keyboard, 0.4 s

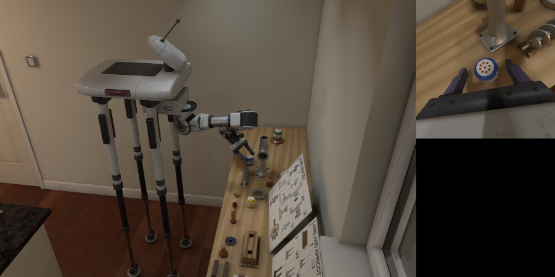R 213 1189 1772, 62 67 -42, -56 0 -83, 84. Base. Camera 1235, -1 51 86, 100 3 0

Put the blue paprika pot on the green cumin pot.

> d7 f21 s5
